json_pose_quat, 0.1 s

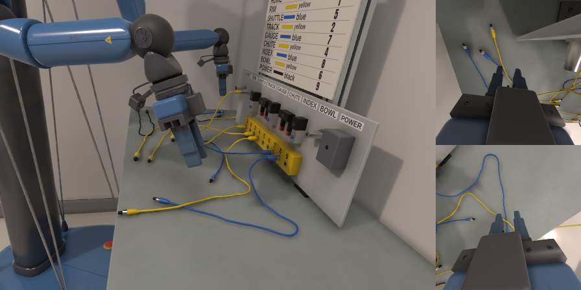R 526 -199 144, 43 0 -90, 0 -100 0, 26. L 434 500 136, 17 5 -98, 27 -96 0, 26. Base. Camera 644 -647 362, -16 91 -38, 97 22 12
{"right": {"position": [0.526, -0.199, 0.144], "rotation": [0.001, 0.976, -0.002, 0.218], "gripper": 0.026}, "left": {"position": [0.434, 0.500, 0.136], "rotation": [0.011, -0.987, -0.137, -0.087], "gripper": 0.026}, "base": [0.000, 0.000, 0.000]}

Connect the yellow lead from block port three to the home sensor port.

{"right": {"position": [0.526, -0.200, 0.143]}, "left": {"position": [0.434, 0.499, 0.136]}, "base": [-0.001, 0.002, -0.013]}
